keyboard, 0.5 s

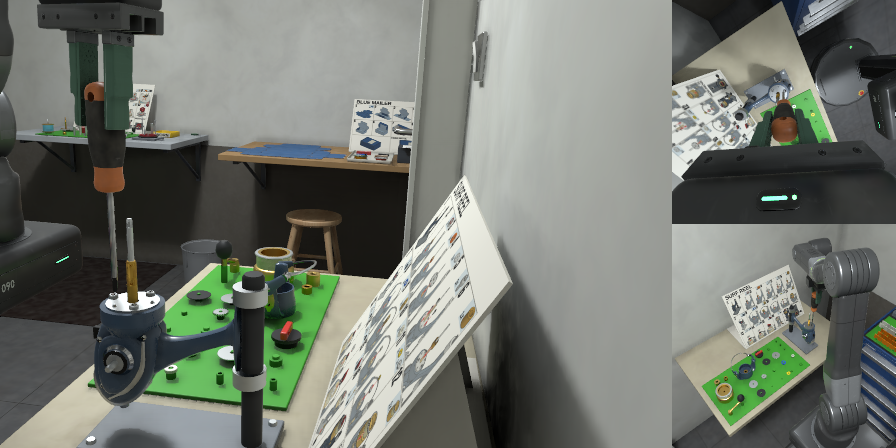R -214 41 529, -2 100 -2, -86 -1 50, 31. Base. Camera 373, 1 25 97, 100 -5 0

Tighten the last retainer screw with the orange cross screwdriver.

> d4 w2 q64 x30
